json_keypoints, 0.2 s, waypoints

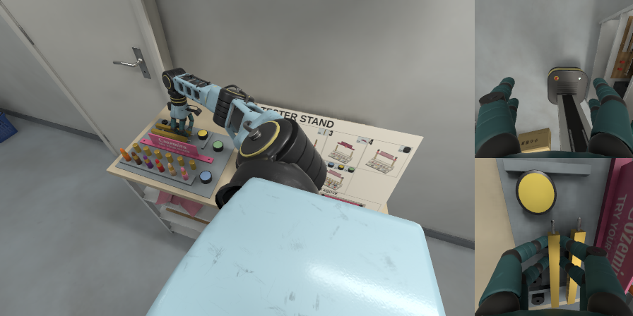R 485 -558 30, 0 15 -99, 1 99 15, 10, tips 19 -13 130, 19 13 131, -19 13 131, -19 -13 131. L 382 149 62, 0 0 -100, 0 -100 0, 112, tips 19 66 131, 19 -66 131, -19 -66 131, -19 66 131. Base. Head -71 52. Camera 78 -73 595, 20 -59 -79, -95 -32 0
{"right": {"points": [484.2, -576.5, 149.0, 484.6, -572.8, 28.1, 484.9, -543.6, 32.7], "thumb": [18.6, -13.2, 130.4], "index": [18.6, 12.6, 131.0], "middle": [-18.6, 13.0, 130.7], "ring": [-18.6, -13.0, 130.8]}, "left": {"points": [382.5, 149.3, 181.5, 382.2, 83.5, 61.5, 382.3, 215.2, 61.6], "thumb": [18.6, 66.1, 131.0], "index": [18.6, -66.1, 131.0], "middle": [-18.6, -66.1, 131.0], "ring": [-18.6, 66.2, 131.0]}, "base": [0.0, 0.0, 0.000], "head": [-1.240, 0.901]}

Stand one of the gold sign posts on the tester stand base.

{"right": {"points": [484.2, -577.3, 158.9, 484.6, -568.0, 38.8, 484.8, -548.3, 42.0], "thumb": [18.6, 15.4, 111.8], "index": [18.6, -28.6, 97.9], "middle": [-18.6, -29.3, 97.6], "ring": [-18.6, 28.4, 97.5]}, "left": {"points": [382.2, 150.1, 181.7, 382.1, 84.3, 61.7, 382.1, 216.0, 61.7]}, "base": [0.6, 0.0, 0.000]}
